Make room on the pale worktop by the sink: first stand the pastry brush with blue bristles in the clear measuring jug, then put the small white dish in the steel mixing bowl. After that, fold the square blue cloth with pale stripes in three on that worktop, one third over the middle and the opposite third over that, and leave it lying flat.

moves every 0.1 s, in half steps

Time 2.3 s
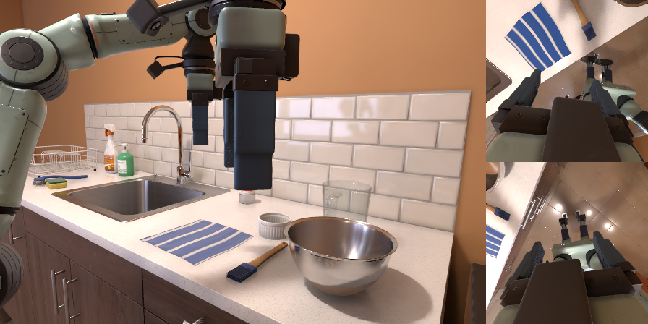C509 R501514321500600500514500401094e456485269 L478514408500600500514500401094e416482375

L500500500500500500497
L507510503500496500500
L520526508500490500493
L539552514500480500500
L559576522500472500494
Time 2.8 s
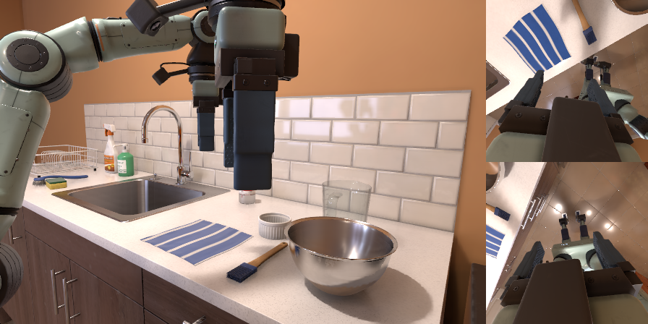C509 R501514321500600500514500401094e456485269 L481519409500600500520500402078e418482375

L572594526500464500500
L578604528500460500493
L581606529500460500500
L583608528500460500494
L584606529502460499500
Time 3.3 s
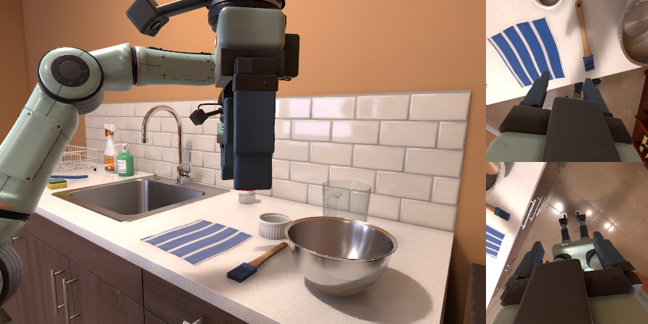C509 R501514321500600500514500401094e456485269 L497539414499600500545500411065e429487380

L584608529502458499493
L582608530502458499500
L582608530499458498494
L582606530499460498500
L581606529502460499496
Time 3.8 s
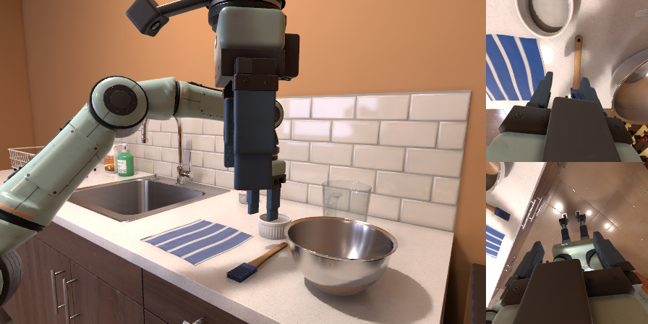C509 R501514321500600500514500401094e456485269 L513560420500600499568500427048e445497385

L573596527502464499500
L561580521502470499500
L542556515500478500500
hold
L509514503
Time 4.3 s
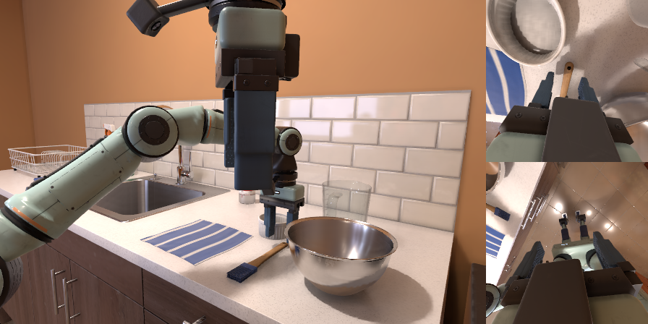C509 R501514321500600500514500401094e456485269 L523573423499600500580500440048e457509388

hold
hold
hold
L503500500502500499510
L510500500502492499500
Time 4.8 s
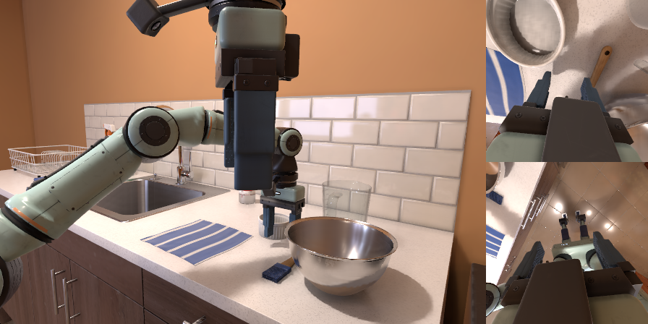C509 R501514321500600500514500401094e456485269 L523573423500600500580500440058e458510388

L522502500500482500512
L532504500500474500500
L540506501500468500509
L540508501500468500500
L536508499500470500500
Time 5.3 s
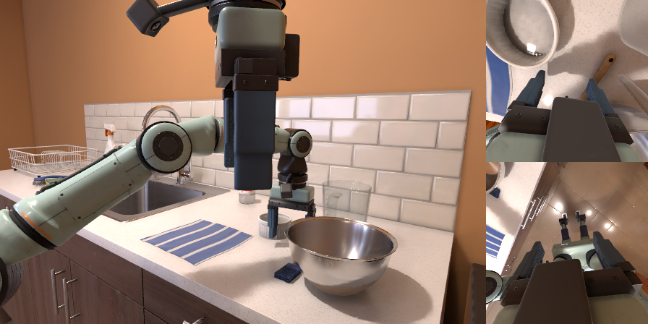C509 R501514321500600500514500401094e456485269 L530574423500600500590500456079e463516387

L524506500500478500500
hold
hold
hold
hold
L499508498500500500511
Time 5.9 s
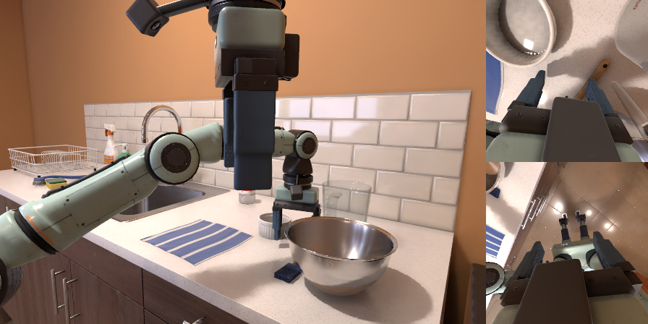C509 R501514321500600500514500401094e456485269 L532575423500600500593500462079e467520387

L498516497
L496520498
L494518499500500500482
L483512500
L466506500500502500481
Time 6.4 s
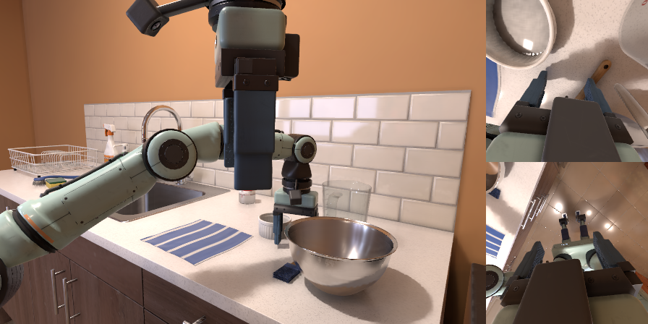C509 R501514321500600500514500401094e456485269 L532577423500600500593500462072e465518387

L448506495
L438506492500504500489
L434506490501506502500
L439504489500506503500
L455494492
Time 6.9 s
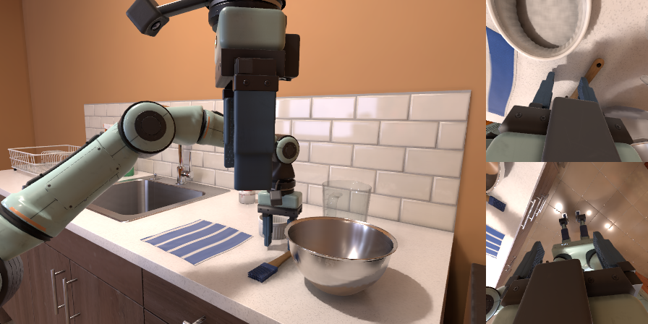C509 R501514321500600500514500401094e456485269 L521577421501600500592499460046e455506387

L478482496
L509478503
L536478509
L547488511
L547494511
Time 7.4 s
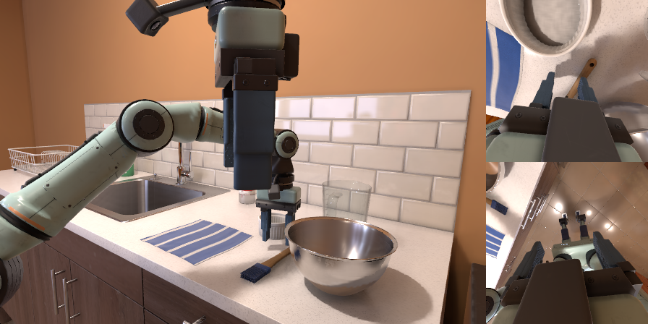C509 R501514321500600500514500401094e456485269 L522574422500600500591500459046e457508387

L533498509
hold
hold
hold
hold
L507502503500508500503
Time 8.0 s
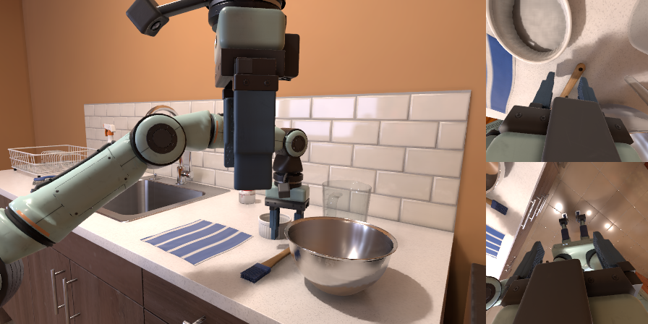C509 R501514321500600500514500401094e456485269 L526574423500600500591500459046e461512387

L512504504500516500504
L517508503500524500500
L517510503500524500500
L513514501500518500500
L508520501
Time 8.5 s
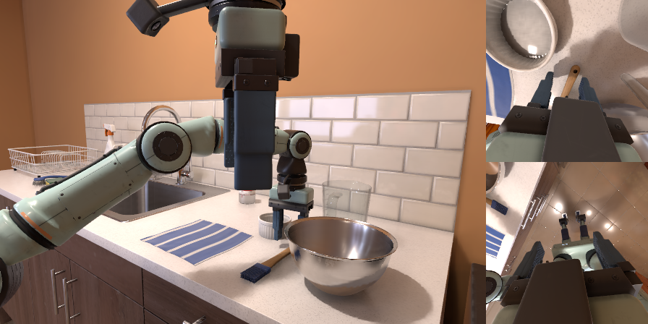C509 R501514321500600500514500401094e456485269 L529575423499600500585500448050e464516388

L504524502
L501526502
L500520500
hold
hold
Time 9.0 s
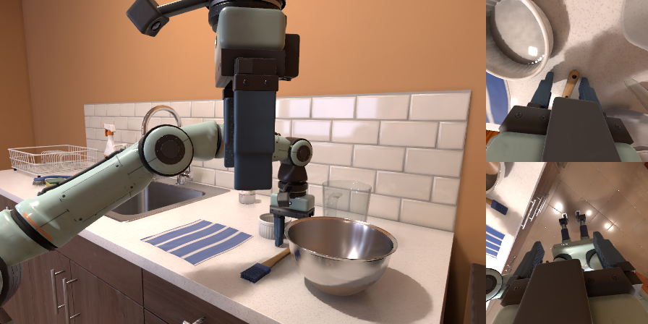C509 R501514321500600500514500401094e456485269 L529579424500600500585500447050e464517388

L500500500500500500460
L500500500500500500460
L500500500500500500467
hold
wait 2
L497476502500506500500
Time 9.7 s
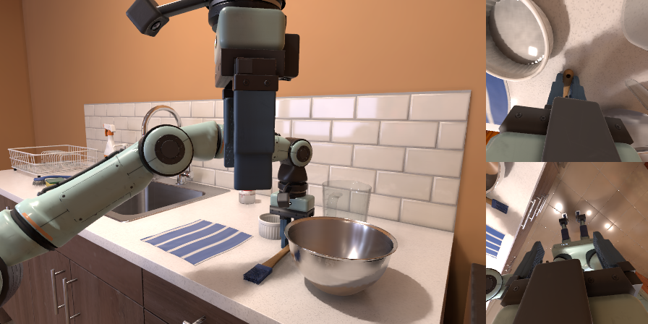C509 R501514321500600500514500401094e456485269 L529579424500600500585500447017e464517388

L493452505502512499500
L495420511504518492500
L500400514511520485500
L511392519516518474500
L520390522523512467500
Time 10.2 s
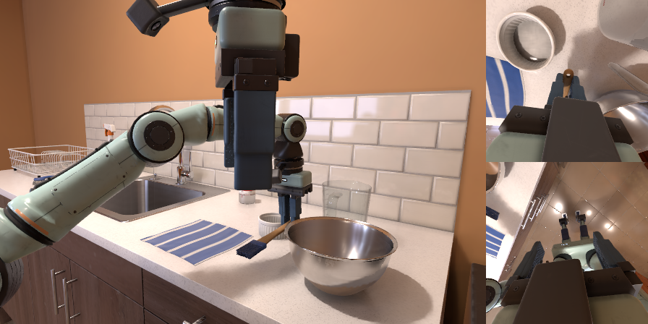C509 R501514321500600500514500401094e456485269 L529565426506600504579497438017e460511387

L526394523526508460500
L529394524529506458500
L529394524528506456500
L529394524528506456500
L529394524528506456500
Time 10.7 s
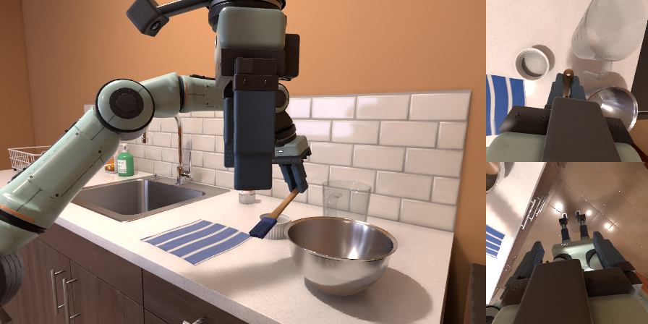C509 R501514321500600500514500401094e456485269 L535543431537590522573487432017e449499384

L529396524528508456500
L528396522529508458500
L528398522528506456500
L527400521528506456500
L527402521528506456500
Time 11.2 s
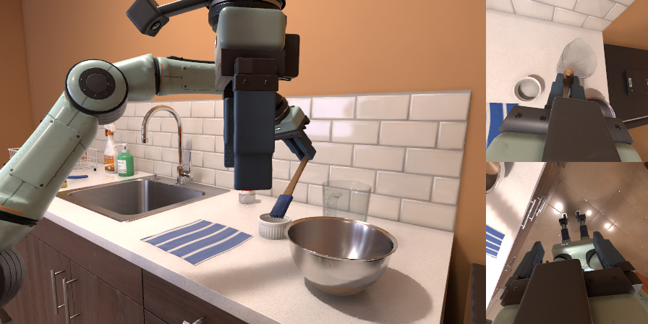C509 R501514321500600500514500401094e456485269 L541523435562570535564480426017e439491381

L527406521528506456500
L527408521528506456500
L524412520528506456500
L524416520529506458500
L523420518531506457500
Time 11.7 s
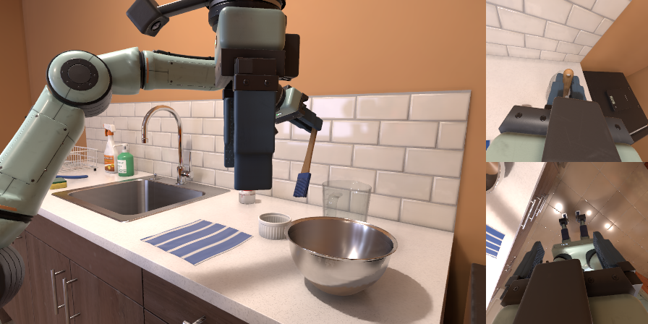C509 R501514321500600500514500401094e456485269 L546505439581541543554477419017e433488380

L523428518530506455500
L523436518530506455500
L521446520528506456500
L521462517528506456500
L519478516528506456500
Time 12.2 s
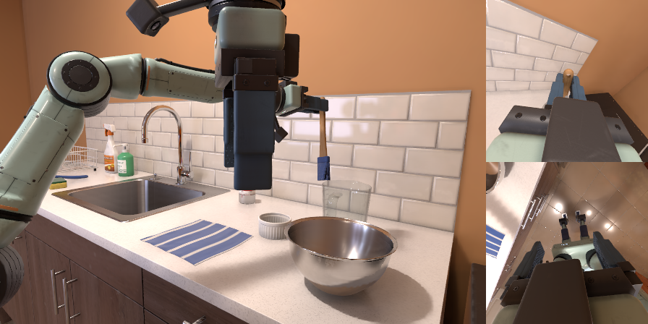C509 R501514321500600500514500401094e456485269 L551494443590506544544478413017e432488381

L518490515527506459500
L516498513525506463500
L511500509518504473500
hold
hold
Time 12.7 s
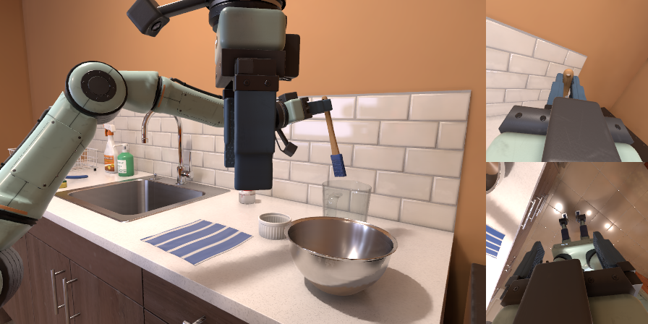C509 R501514321500600500514500401094e456485269 L553493445590482541537481409017e437491383

hold
hold
hold
L500524500500500497500
L500550500498500494500
L502590499497500492500
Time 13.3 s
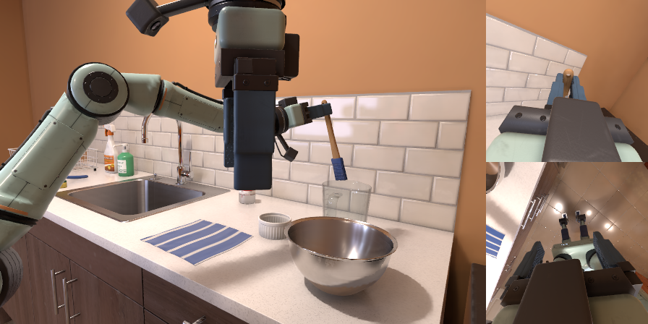C509 R501514321500600500514500401094e456485269 L553497445589481540537481409017e437492384

L503618500495500489500
L504636499495500486500
L503644500495500486500
L502636499495500486500
L502622499496500488500
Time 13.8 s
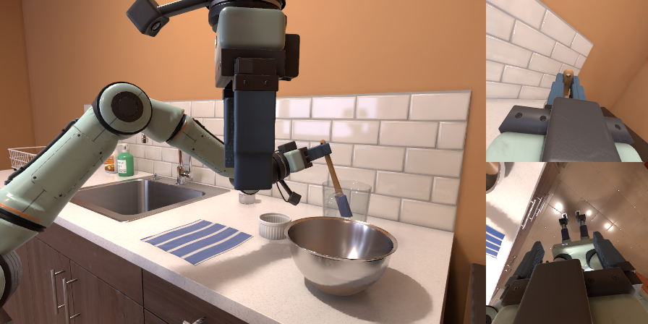C509 R501514321500600500514500401094e456485269 L554523444588475541535475410017e445499388

L502596499496500491500
L502568499498500494523
L502538499
L500518500499500498500
hold
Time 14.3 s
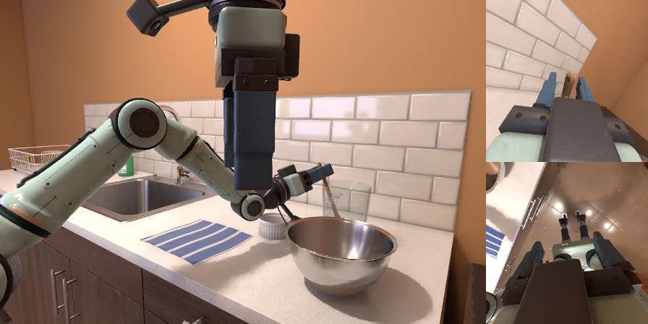C509 R501514321500600500514500401094e456485269 L554534444587472541534472410040e451505390

hold
hold
L480502489
L458502478500500500504
L430492466
L417478461500500503500
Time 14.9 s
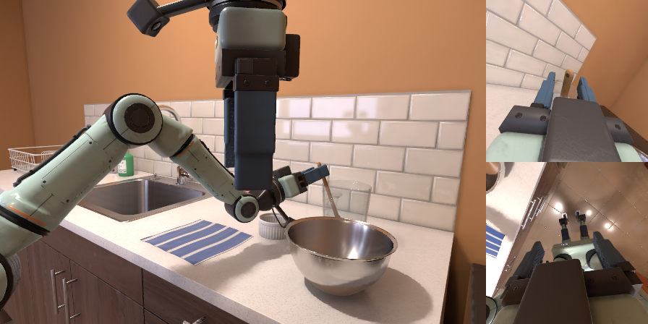C509 R501514321500600500514500401094e456485269 L549535442587472542534472410044e448503390

L413460466494498509500
L420456476488496521500
L435478491476492536500
L450512508468490549500
L460542520464488557500
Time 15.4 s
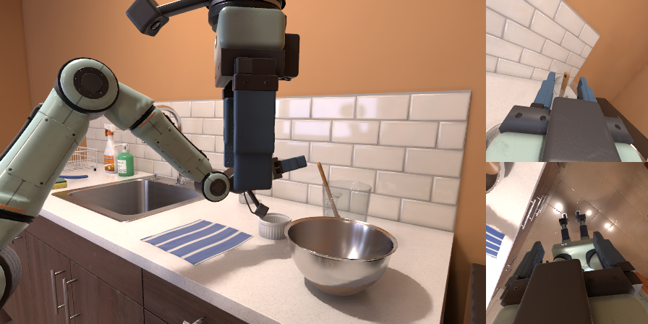C509 R501514321500600500514500401094e456485269 L534529438588490547542469415044e431489383

L467558526462488561500
L468562527462488561500
L468560525464488557500
L476544514474492543500
L486526505483498524500
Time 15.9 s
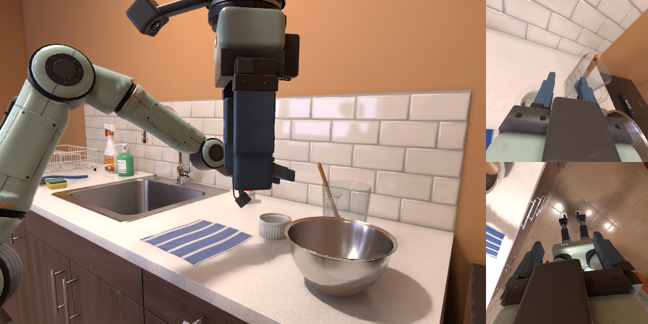C509 R501514321500600500514500401094e456485269 L528541443579535551561470426044e424486380

L497510500492500510500
L498502501
hold
L500500500e505498494
Le506498491
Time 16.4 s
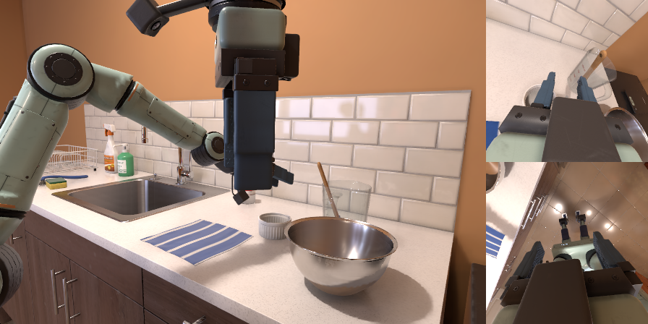C509 R501514321500600500514500401094e456485269 L527542443577540550562471427044e424485380

hold
hold
hold
Le507498493
L493514507492498513500
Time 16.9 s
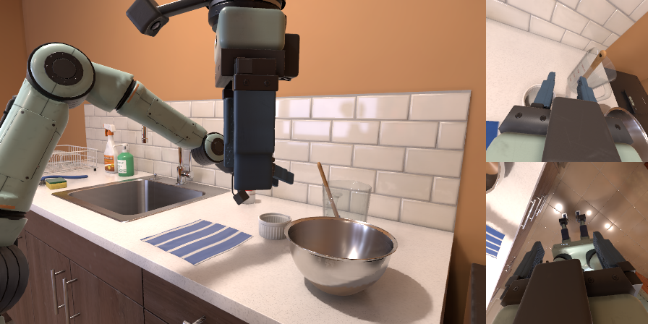C509 R501514321500600500514500401094e456485269 L527542443577540550562471427044e425485379

L484532511482494530500
L473546517472490547500
L465552520466488556500
L462554522462488558500
L459556521462488561500
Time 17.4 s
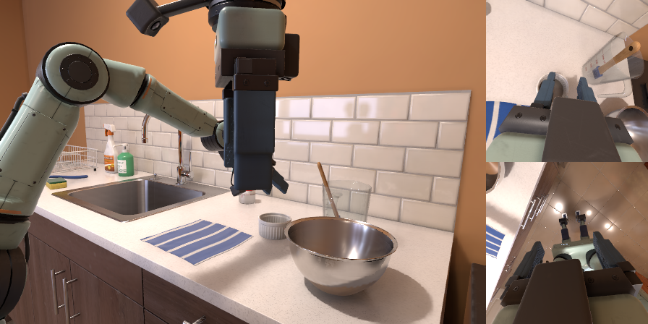C509 R501514321500600500514500401094e456485269 L523549446560567545573478435044e434486374

L459556519460488562500e607550496
L460556516460488562500
L463552514462488558500
L465546512468490552500
L471536508476492539500
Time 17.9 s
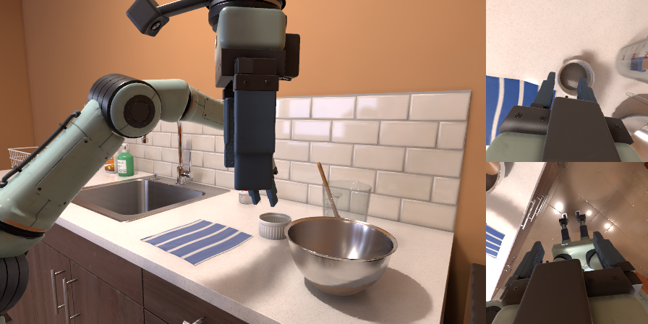C509 R501514321500600500514500401094e456485269 L515560450524593528584495445044e454498376

hold
L493510500492498510500
L497502500
hold
hold
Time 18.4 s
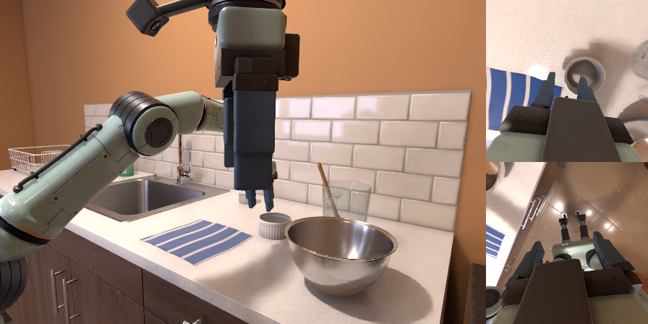C509 R501514321500600500514500401094e456485269 L513562451513597522585500447044e458504379

L501512502500500500496
L502526503500500500493
L502542506
L503550508
L503550508
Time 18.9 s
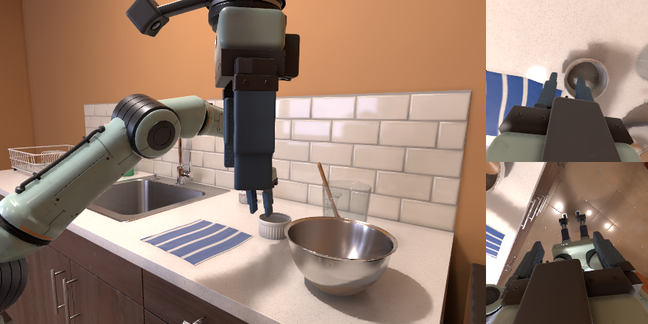C509 R501514321500600500514500401094e456485269 L513567451513597522585500447037e459505380

L502544506
L502530503
L501518502500500500497
L500506500
L500502500500500500466
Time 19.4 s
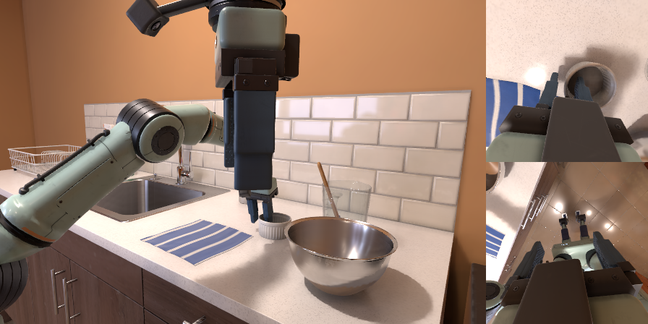C509 R501514321500600500514500401094e456485269 L514573452513597522585500447034e461507380

hold
hold
hold
hold
hold
L497488500
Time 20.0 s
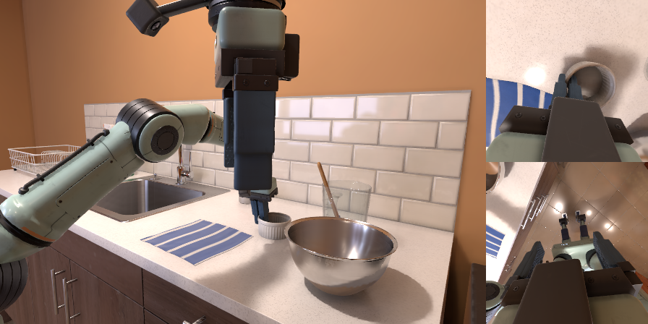C509 R501514321500600500514500401094e456485269 L514573452514597521585499447009e460507381

L498470497
L495442489
L497418478
L500398461
L508388448
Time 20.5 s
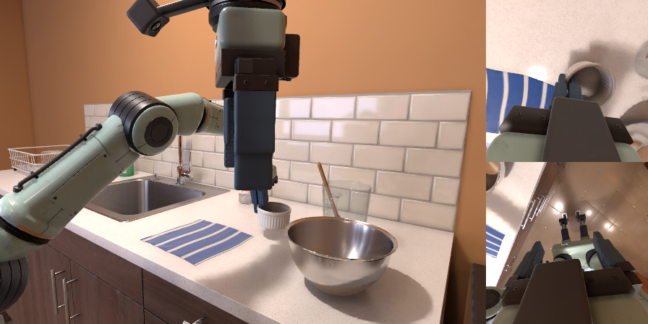C509 R501514321500600500514500401094e456485269 L513563449513597522585501447008e458503379

L520392430
L530404413
L538426398
L548448386e499472440
L552468379e504478436
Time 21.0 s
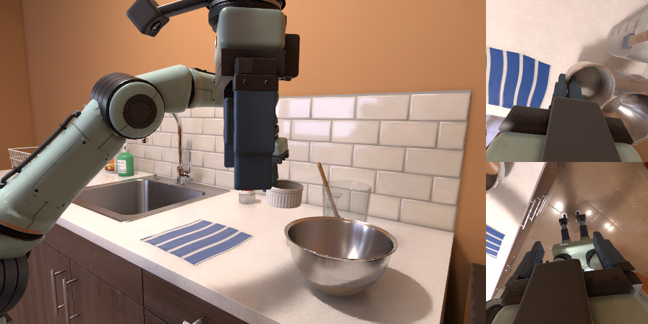C509 R501514321500600500514500401094e456485269 L518545433513597522585500447008e455496370

L557484375
L557494372
L557496372
L557496372
L558498377
